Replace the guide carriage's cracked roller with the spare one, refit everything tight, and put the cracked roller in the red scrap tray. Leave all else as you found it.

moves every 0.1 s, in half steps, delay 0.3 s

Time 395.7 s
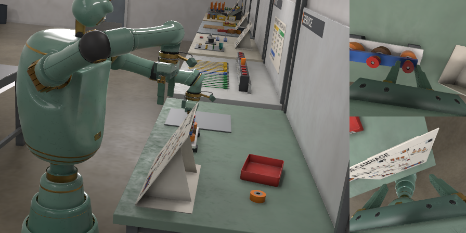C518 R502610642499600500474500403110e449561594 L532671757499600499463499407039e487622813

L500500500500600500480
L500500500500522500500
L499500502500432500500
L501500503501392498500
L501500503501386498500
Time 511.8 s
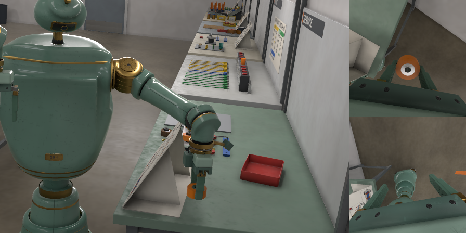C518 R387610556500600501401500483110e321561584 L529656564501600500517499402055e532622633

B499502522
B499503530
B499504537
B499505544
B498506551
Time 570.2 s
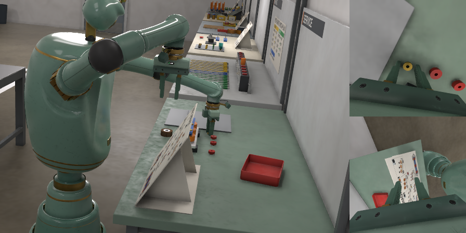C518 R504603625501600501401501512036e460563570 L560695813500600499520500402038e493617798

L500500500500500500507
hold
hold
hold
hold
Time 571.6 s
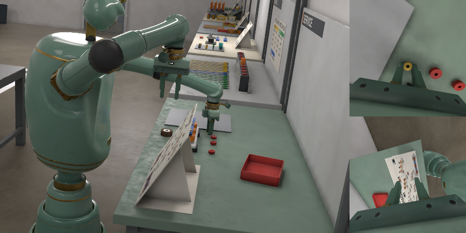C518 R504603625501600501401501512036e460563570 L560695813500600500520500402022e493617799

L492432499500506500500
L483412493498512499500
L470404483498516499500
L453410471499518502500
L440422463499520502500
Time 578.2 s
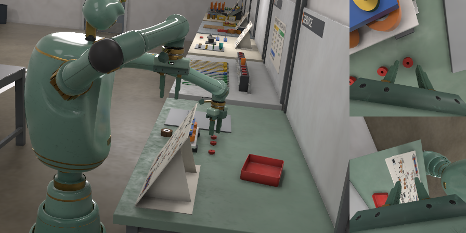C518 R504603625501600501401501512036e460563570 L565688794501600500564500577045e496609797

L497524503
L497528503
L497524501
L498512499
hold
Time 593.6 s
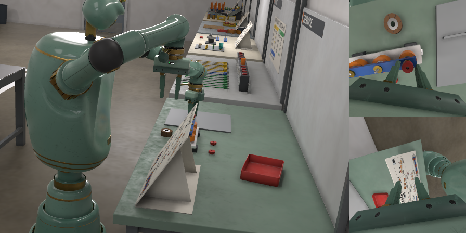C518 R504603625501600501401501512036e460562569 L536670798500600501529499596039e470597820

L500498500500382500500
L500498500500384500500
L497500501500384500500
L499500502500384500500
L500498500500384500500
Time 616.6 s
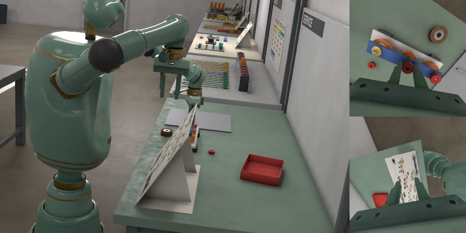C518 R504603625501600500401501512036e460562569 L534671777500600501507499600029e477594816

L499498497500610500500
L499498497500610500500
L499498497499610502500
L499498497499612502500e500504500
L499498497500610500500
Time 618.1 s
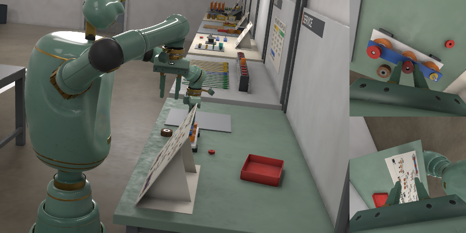C518 R504603625501600500401501512036e460562569 L534671777500600500494500400029e476601817

L498498499500594500514
L498498499500514500510
L498500499500430500500
L500500500500390500500
L498498499500382500500
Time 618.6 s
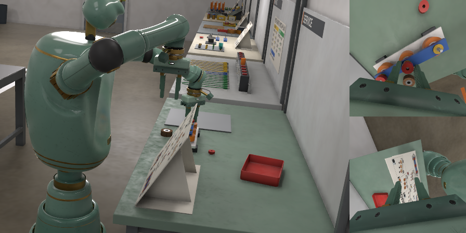C518 R504603625501600501401501512036e460562569 L534671777500600500428500431041e475602817

L498498499500384500500e503488499
L500498500500384500500
L500498500500384500500
L500498500500382500500
L499498502500382500500
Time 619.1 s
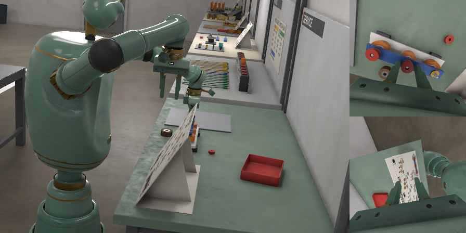C518 R504603625501600501401501512036e460562569 L534671777500600500526500404039e476600816

L500498500502382501500e503488499
L500498500502384501500
L500498500500384500500
L500500500500384500500
L498500499502382501500
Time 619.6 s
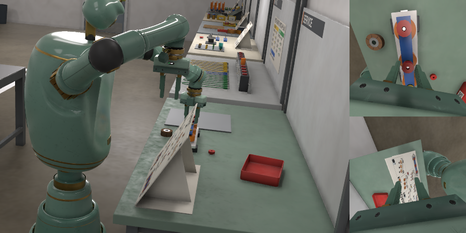C518 R504603625501600501401501512036e460562569 L534670776500600500598500481039e476598816

L498498499502382501500e506486496
L500498500500384500500
L500498500500384500500
L500498500500384500500
L500498500501384498500
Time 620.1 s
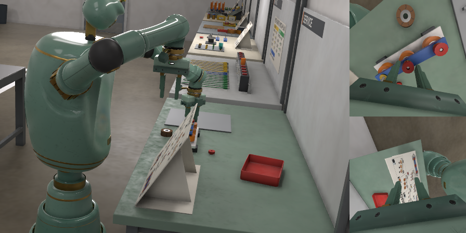C518 R504603625501600501401501512036e460562570 L534670776500600500561500579039e477595816

L500498500500382500500e503488497
L500498500500384500500
L500498500500384500500
L497500501500384500500
L497500501500384500500e501484498
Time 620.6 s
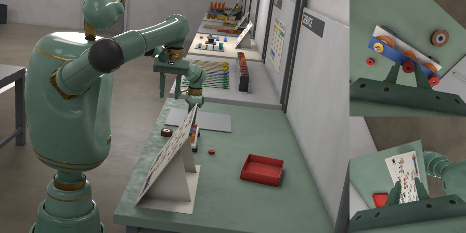C518 R504603625501600501401501512036e460562570 L535670777499600501456499590039e477593815

L498498499500384500500
L500498500500398500480
L500500500500480500500
L500500500500570500500
L500498500500610500500
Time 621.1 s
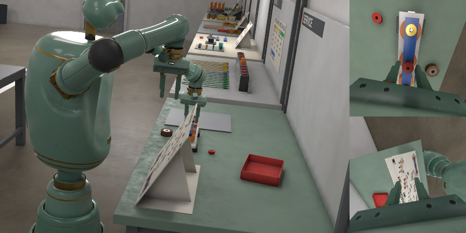C518 R504603625501600501401501512036e460562569 L535670777499600500400499506037e478590815

L500498500500618500500
L500498500500618500500e497506503
L500498500498620499500
L502498501498618499500
L503498499500616500500
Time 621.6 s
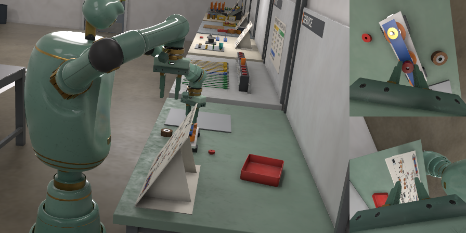C518 R504603625501600501401501512036e460562569 L534670777499600501442499582029e477592815

L503500499498616499500
L503500499498616499500e500504500
L503500499498618499500
L503498499498616499500
L503498499498616499500
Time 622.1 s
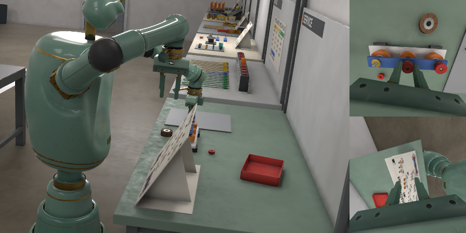C518 R504603625501600501401501512036e460562569 L534670777500600501548499588029e477595816

L503498499498618499500
L501498498500616500500
L501498498500618500500
L501498498500618500500e500504500
L501500498500616500500
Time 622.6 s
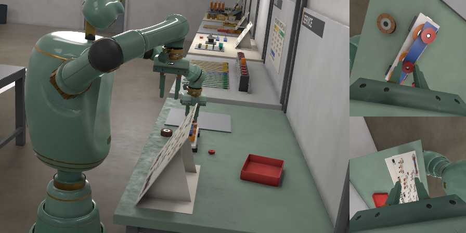C518 R504603625501600500401501512036e460562569 L534670777500600500600500497029e476598816

L499498497499616502500
L499498497499618502500
L499498497500616500500
L501498498500616500500e500502500
L499498497500618500500
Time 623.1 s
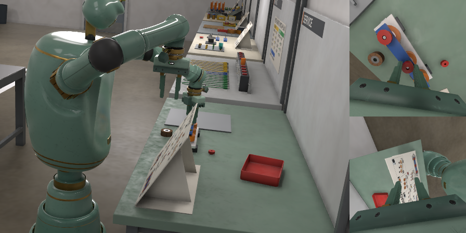C518 R504603625501600500401501512036e460562569 L534670777500600500541500409029e476600817

L499498497500616500500
L498500499499616502500
L498500499498608499500
L498500499500568500500
hold
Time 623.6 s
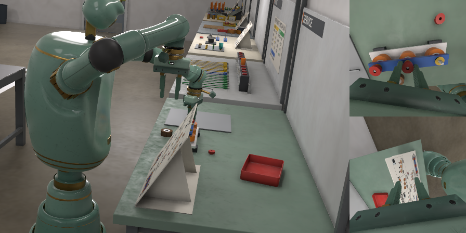C518 R504603625501600500401501512036e460562569 L534670777499600500437500422029e475602817

hold
hold
L498500499500452500515e503490499
L500500500500402500510
L500498500500384500500
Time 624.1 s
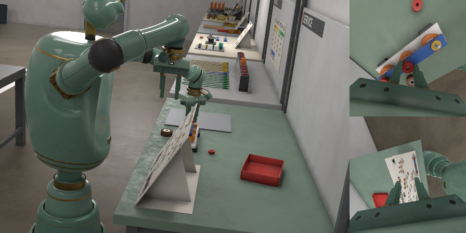C518 R504603625501600501401501512036e460562569 L534670777500600500417500444029e475603817

L500498500500382500500
L500498500500382500500
L500498500500382500500
L499500502500382500500e503490499
L499500502500382500500
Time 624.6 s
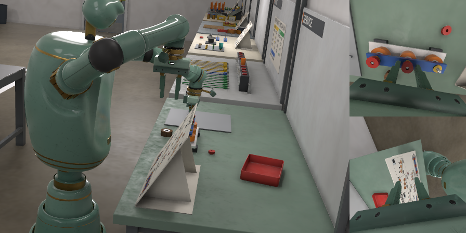C518 R504603625501600501401501512036e460562569 L534670777500600499505500400039e476600816

L498498499500384500500
L497498501502382501500
L499498502502382501500e503488499
L500500500500384500500
L501500498500384500500
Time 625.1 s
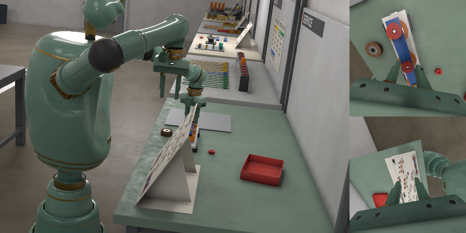C518 R504603625501600501401501512036e460562569 L534670777500600500592500460039e476598817

L498500499500384500500
L498498499500382500500e503488497
L498498499500382500500
L501498498500384500500
L501500498500384500500
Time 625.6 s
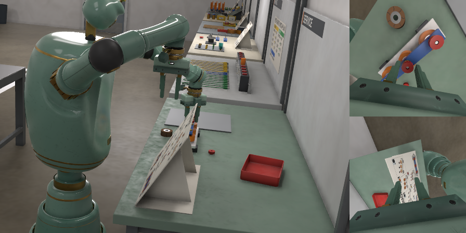C518 R504603625501600501401501512036e460562569 L534670776500600500576500565039e476596816

L500500500500382500500
L497498501500382500500e503484497
L498498499500384500500
L500498500500382500500
L500498500500382500500
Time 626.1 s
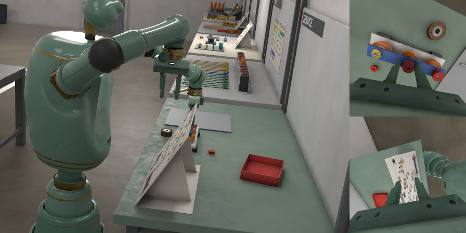C518 R504603625501600500401501512036e460562569 L535670777500600501476499597039e477593816

L500498500500384500500
L498500499500382500500
L498500499500398500480e503488497
L498500499500480500500
L502498501500566500500
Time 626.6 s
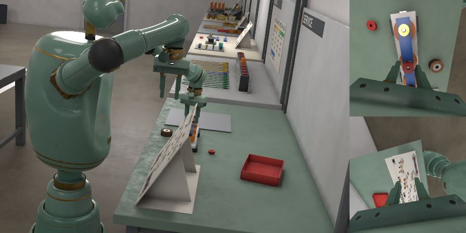C518 R504603625501600501401501512036e460562569 L535670777499600500402499522039e478591815

L502498501500608500500
L502498501498616499500
L502498501498616499500e497506503
L502498501500614500500
L502498501501616498500
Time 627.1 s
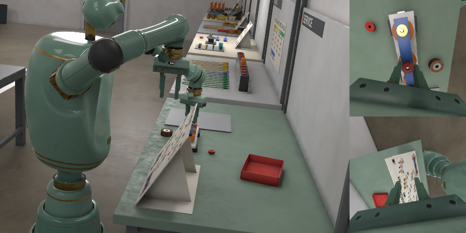C518 R504603625501600501401501512036e460562569 L534670777499600500423499564029e477592815

L502498501498616499500
L503498499498614499500
L503498499498616499500
L503500499498616499500e500504500
L503500499498614499500
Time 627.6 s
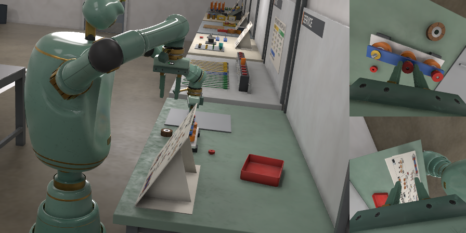C518 R504603625501600501401501512036e460562570 L534670777499600501519499598029e477595816

L503498499498616499500
L503498499498616499500
L501498498498614499500
L501498498500616500500
L501498498500616500500e500502500
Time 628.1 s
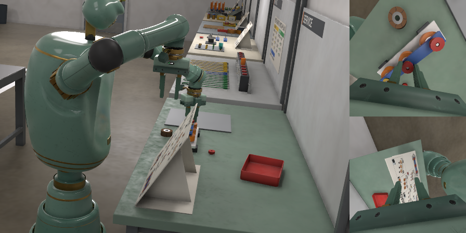C518 R504603625501600501401501512036e460562569 L534671777500600501595500530029e476597816

L501498498499614502500
L499498497499614502500
L499498497500614500500
L499498497500614500500
L499498497500614500500
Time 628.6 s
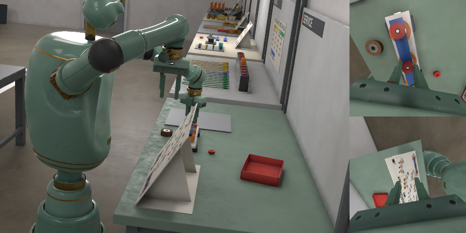C518 R504603625501600500401501512036e460562569 L534671777500600500571500430029e476599816

L499498497499616502500e500504500
L499498497499614502500
L498498499500614500500
L498498499498598499514
L498498499498518499510
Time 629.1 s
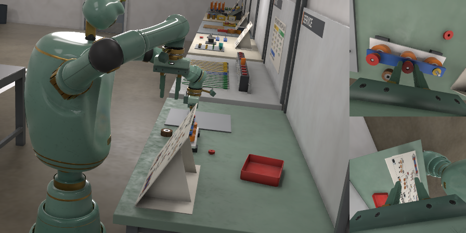C518 R504603625501600500401501512036e460562569 L534671777499600500472500404029e476601816

L498498499500432500500e503490499
L498498499500392500500
L498498499500386500500
L499498502500386500500
L499500502500384500500
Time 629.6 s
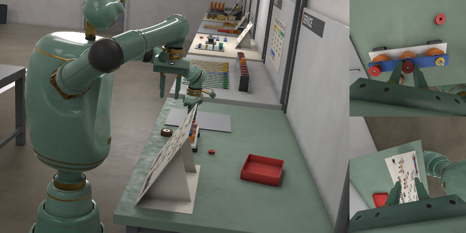C518 R504603625501600501401501512036e460562569 L534671777500600500477500403039e476600817

L500500500500386500500
L500500500500388500500e503490499
L498500499500386500500
L498498499502386501500
L500498500502386501500
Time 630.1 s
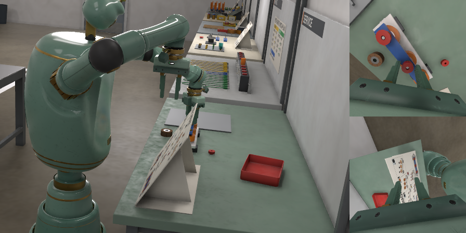C518 R504603625501600501401501512036e460562569 L534671777500600499575499434039e476599817

L500500500500388500500e506488496
L500500500500386500500
L500498500500386500500
L498498499500386500500
L498498499500388500500
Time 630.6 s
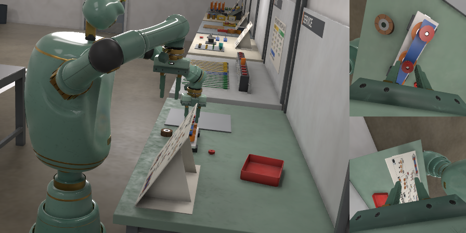C518 R504603625501600501401501512036e460562570 L534671776500600500594500534039e477596816

L500498500500386500500
L500498500500386500500e503486497
L499500502500386500500
L500498500500386500500
L500500500500386500500
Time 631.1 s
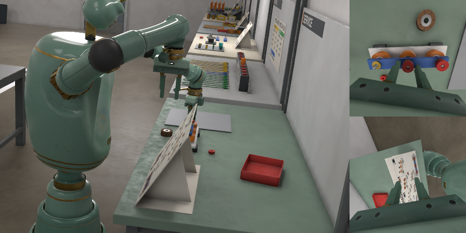C518 R504603625501600501401501512036e460562569 L535671776500600500514500599039e477594816

L500500500500386500500
L498500499500388500500e503486497
L498498499500388500500
L498498499500388500500
L500500500500396500500
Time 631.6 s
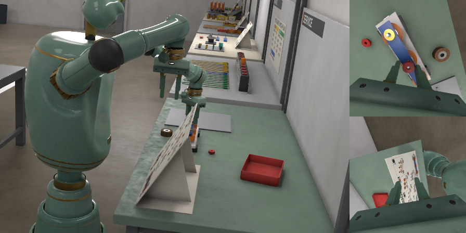C518 R504603625501600500401501512036e460562569 L535671777499600500420499559039e478592815

L500500500500434500500
L498498499500476500500
L497498501
L499500502
L500500500500510500480
